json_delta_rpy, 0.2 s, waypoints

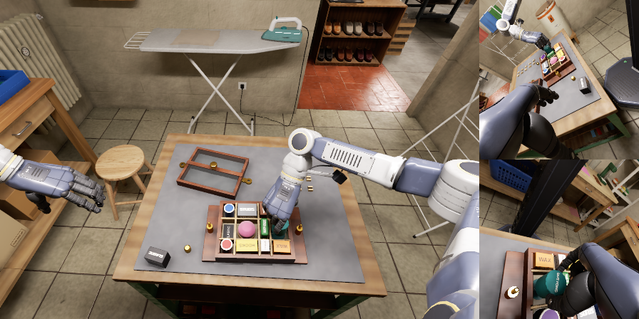R 408 -149 97, 0 0 -100, -81 59 0, 25, tips 15 19 125, 15 73 125, 7 45 63, -10 43 56, -22 42 51. L 430 364 211, 0 0 -100, 3 100 0, 96, tips 15 12 123, 21 -106 124, 4 -106 125, -13 -107 122, -28 -104 102. Base. Camera 113 -6 697, 67 -6 -74, -9 -100 0

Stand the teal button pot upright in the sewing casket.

{"right": {"position": {"x": 0.0, "y": 0.0, "z": -6.0}, "rotation": {"roll": -0.1, "pitch": 0.3, "yaw": 0.1}, "grip": 0.10, "thumb": {"thumb_x": 0.1, "thumb_y": 12.5, "thumb_z": -2.1}, "index": {"index_x": 1.4, "index_y": -12.5, "index_z": -2.2}, "ring": {"ring_x": 0.7, "ring_y": -0.4, "ring_z": 0.4}, "little": {"little_x": 0.8, "little_y": -0.7, "little_z": 1.7}}, "left": {"position": {"x": -0.1, "y": 0.2, "z": 0.0}, "rotation": {"roll": 0.0, "pitch": -0.1, "yaw": 0.5}}, "base": {"forward": 0.5, "left": -0.1, "turn_left": 0.0}}
